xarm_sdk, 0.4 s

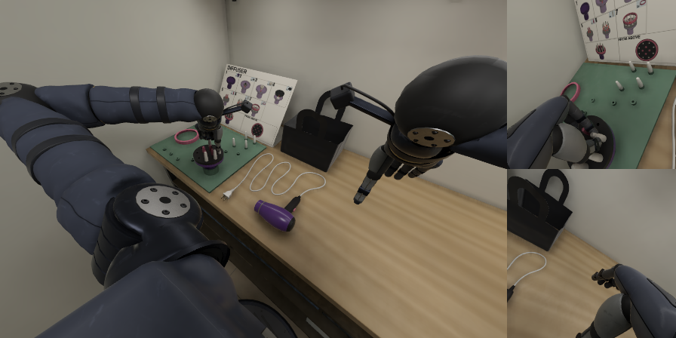R 434 75 235, 0 0 -100, 100 0 0, 96, tips 15 -12 123, 21 106 124, 4 106 125, -13 107 122, -28 104 102. L 326 517 129, 0 0 -100, -34 -94 0, 0, tips 15 -37 124, 16 -54 125, 7 -45 63, -10 -43 56, -22 -42 51. Base. Head 49 44. Camera 103 61 495, 47 54 -70, 76 -65 0
right.set_servo_cartesian([434.1, 75.1, 235.2, 180.0, 0.0, 90.0])
right.set_gripper_position(850)
right.move_thumb(14.9, -12.0, 123.1)
right.move_index(21.1, 105.7, 124.2)
right.move_middle(3.9, 106.2, 125.3)
right.move_ring(-12.6, 106.7, 121.6)
right.move_little(-28.2, 104.4, 102.2)
left.set_servo_cartesian([326.0, 516.9, 128.8, -179.9, -0.1, -19.8])
left.set_gripper_position(0)
left.move_thumb(15.4, -36.9, 124.1)
left.move_index(16.4, -53.6, 125.2)
left.move_middle(6.6, -45.4, 62.7)
left.move_ring(-10.0, -43.2, 55.8)
left.move_little(-21.9, -41.6, 50.7)
base.move(0.0, 0.0, 0.0)
head.move(49.2, 44.4)

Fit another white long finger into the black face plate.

right.set_servo_cartesian([434.8, 76.3, 234.9, 180.0, 0.0, 90.0])
left.set_servo_cartesian([326.1, 517.0, 122.1, -180.2, 0.2, -19.9])
left.move_thumb(16.7, -47.4, 120.9)
left.move_index(17.8, -43.7, 121.4)
left.move_middle(6.5, -44.5, 63.1)
left.move_ring(-10.2, -43.5, 55.6)
left.move_little(-21.6, -41.6, 50.6)
base.move(0.2, 0.0, 0.0)
